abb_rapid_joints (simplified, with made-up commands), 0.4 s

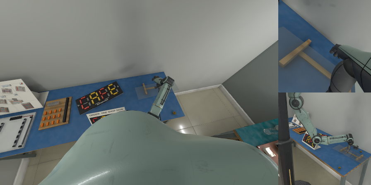R joints 43 22 78 23 -76 -44, 579 -341 40, -6 0 -100, 100 1 -6, 115, tips 20 -44 126, 27 155 126, 5 155 127, -16 156 122. Torso joints 698. Base. Camera 96 -18 862, 50 -14 -86, -26 -96 0
MoveAbsJ [42.8,22.2,78.3,23.2,-75.9,-44.1], v10, fine, tool0;
g_MoveTo 115.2;
Set_thumb [19.5,-43.8,125.6];
Set_index [27.2,155.4,125.8];
Set_middle [5.2,155.4,126.8];
Set_ring [-16.2,156.2,122.1];
Set_torso [698.1];
Set_base [0.0,0.0,0.0];

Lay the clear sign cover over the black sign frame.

MoveAbsJ [44.1,20.5,77.4,26.3,-71.6,-46.7], v40, fine, tool0;
Set_thumb [20.0,-43.8,125.6];
Set_index [27.1,154.7,125.7];
Set_middle [5.3,154.7,127.5];
Set_ring [-16.1,156.0,121.9];
